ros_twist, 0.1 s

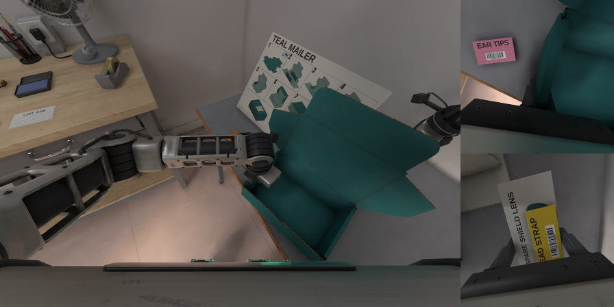R 427 -519 85, 17 11 -98, 58 -82 0, 83. L 351 -93 23, 16 -15 -98, -71 -70 -1, 9. Base. Head 0 56. Camera 111 0 519, 56 0 -83, 0 -100 0

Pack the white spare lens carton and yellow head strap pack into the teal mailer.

right_twist: {linear: {x: -0.132, y: -0.021, z: 0.046}, angular: {x: 0.03, y: -0.01, z: 0.15}}
right_gripper: {position: 0.078}
left_twist: {linear: {x: 0.000, y: 0.000, z: 0.000}, angular: {x: 0.00, y: 0.00, z: 0.00}}
left_gripper: {position: 0.007}
cmd_vel: {linear: {x: 0.000, y: 0.000}, angular: {z: 0.00}}
head: {pan: 0.00, tilt: 0.00}
